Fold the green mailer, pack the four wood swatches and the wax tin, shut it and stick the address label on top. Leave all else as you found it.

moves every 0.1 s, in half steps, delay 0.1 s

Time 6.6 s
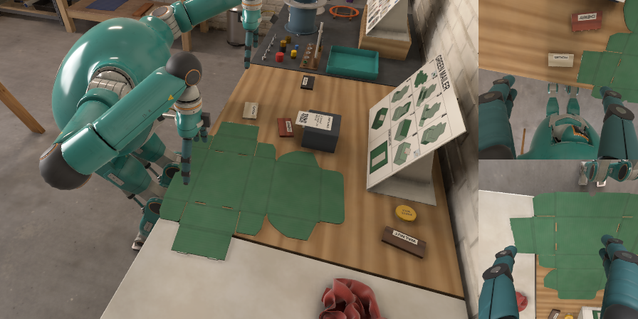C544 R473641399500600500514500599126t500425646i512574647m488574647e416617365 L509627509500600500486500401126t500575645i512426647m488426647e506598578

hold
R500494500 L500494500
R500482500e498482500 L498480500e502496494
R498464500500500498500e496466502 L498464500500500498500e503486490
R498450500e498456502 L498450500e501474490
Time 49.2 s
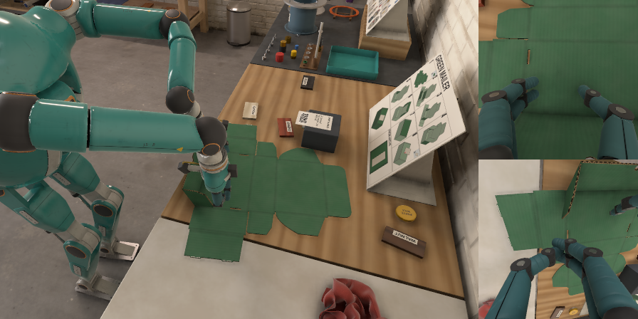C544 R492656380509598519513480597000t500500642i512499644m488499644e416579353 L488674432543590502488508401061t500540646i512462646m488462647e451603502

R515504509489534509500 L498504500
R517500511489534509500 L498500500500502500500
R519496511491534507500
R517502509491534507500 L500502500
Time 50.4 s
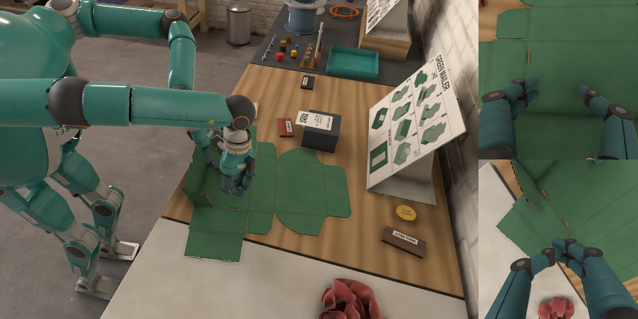C544 R500656384500600500567500574000t500500642i512499644m488499644e426587377 L488674432543590501487508401061t500540646i512462646m488462647e451603502

hold
R498500500 L500502502
hold
hold
hold
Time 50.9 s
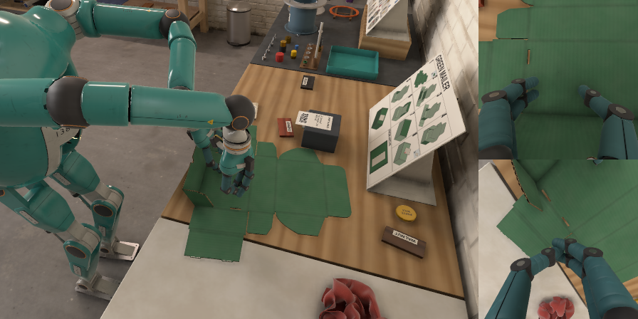C544 R500656384500600500567500574000t500500642i512499644m488499644e426587376 L488674432543590501487508401061t500540646i512462646m488462647e451603502

hold
L498502500 B501500500
L496502500 B503499501
L492500501 B504499501
L490500501 B506499502
L486500503 B507498502
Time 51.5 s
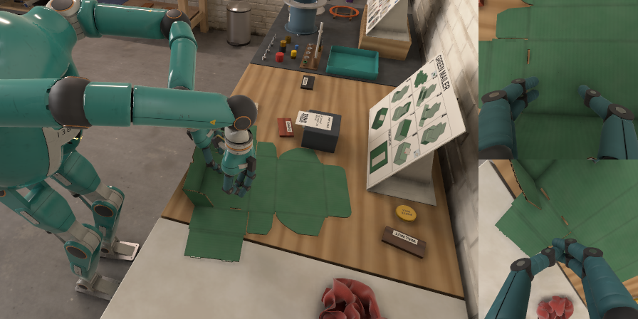C544 R501656384500600500567500575000t500500642i512499644m488499644e427587376 L487675432543590501487508401061t500540646i512462646m488462647e452603502

L484500503 B509498502
R500500500 L482502503 B510498502
L480502503500502500500 B511498503
L478502505 B512497503
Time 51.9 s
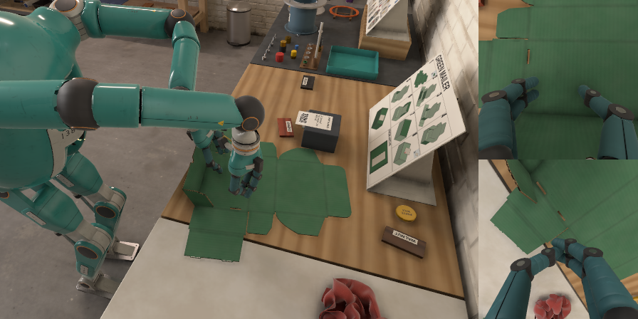C544 R505656384500600500566500575000t500500642i512499644m488499644e431587375 L488675432543590502488508401061t500540646i512462646m488462647e455603503

L474500504 B513497504
L472500504502502500500 B514496504
L472500504 B514496504
L472500504 B515496504
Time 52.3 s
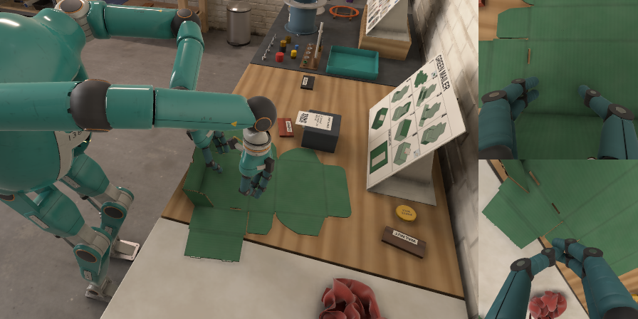C544 R511656383500600500565500576000t500500642i512499644m488499644e437586373 L487675432543590502488508401061t500540646i512462646m488462647e460603503

L470500504500502502500 B516497504
L470500506 B516497504
L470502506500502500500 B516496504
L468500504 B516496504
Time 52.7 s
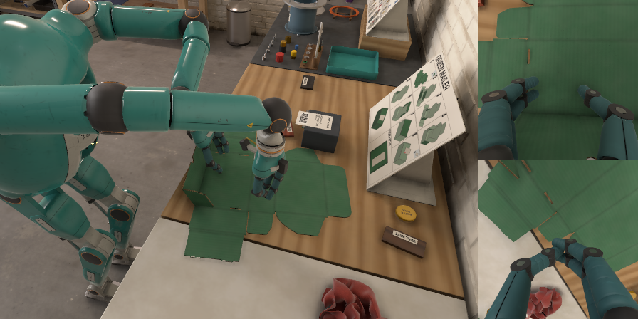C544 R519656382500600500564500577000t500500642i512499644m488499644e444586372 L488675432543590502488508401061t500540646i512462646m488462647e465603503

L468500504500502500500 B516496504
L470500504 B516496504
L470502506 B516496505
L470500504500502500500 B515497504
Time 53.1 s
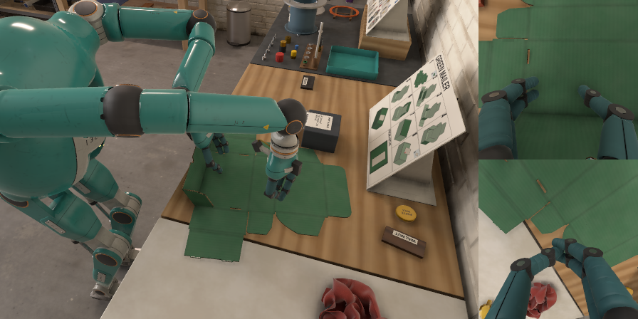C544 R526656381500600500563500577000t500500642i512499644m488499644e451587370 L487675432543590502488508401061t500540646i512462646m488462647e471603502

L472500504 B515497504
L474500504 B514497504
L476500504500502502500 B513497504
L478500503 B511497503
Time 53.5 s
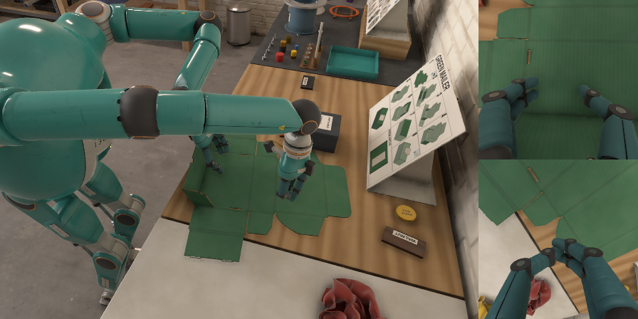C544 R533656381500600500562500578000t500500642i512499644m488499644e459587369 L488675432543590502488508401061t500540646i512462646m488462647e477603502

L480500503 B510497502
L480500503 B509498502
L484500503 B508498502
L488500503500502500500 B507499502
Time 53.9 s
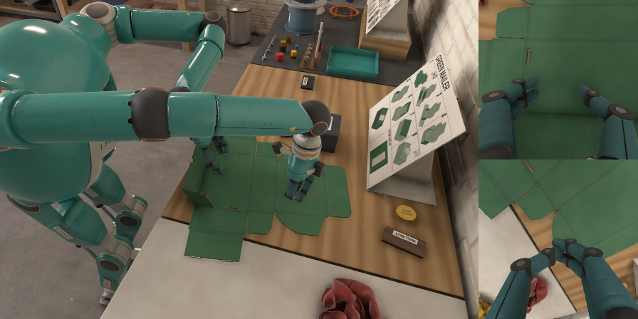C544 R537656381500600500562500579000t500500642i512499644m488499644e463587368 L487675432543590502488508401061t500540646i512462646m488462647e480604501

L490500501 B506499502
L494500502 B504499501
L496500500
hold
